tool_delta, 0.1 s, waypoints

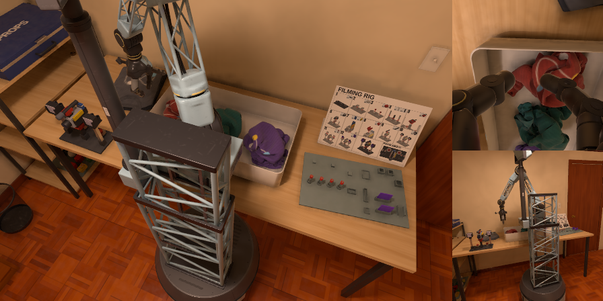R -377 914 1062, 1 100 3, 38 -3 93, 32, tips 0 -28 175, 30 120 161, 0 26 178, -30 124 157. Base. Camera 1181, 0 79 61, 100 0 0

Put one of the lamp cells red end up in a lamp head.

R436558505500499500502t500499500i500503497m500501500r500501499 B500500501
